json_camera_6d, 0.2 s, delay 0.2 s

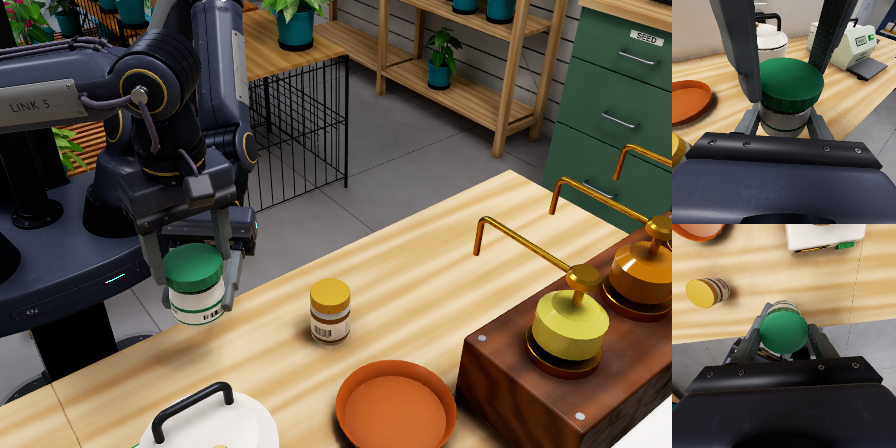R -165 41 719, 0 80 60, -83 33 -45, 68. L -165 89 756, -6 85 -53, -100 -4 5, 60. Camera 624, 0 -80 -59
{"right": {"position": [-0.165, 0.041, 0.719], "rotation": [0.558, 0.492, -0.668, -0.830, 0.335, -0.447], "gripper": 0.068}, "left": {"position": [-0.165, 0.089, 0.756], "rotation": [-0.021, -0.533, -0.846, -0.998, -0.038, 0.049], "gripper": 0.060}}

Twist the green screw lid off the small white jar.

{"right": {"position": [-0.216, 0.044, 0.676], "rotation": [0.556, 0.493, -0.669, -0.831, 0.334, -0.445], "gripper": 0.058}, "left": {"position": [-0.132, 0.088, 0.737], "rotation": [-0.151, -0.502, -0.852, -0.987, 0.030, 0.157], "gripper": 0.050}}
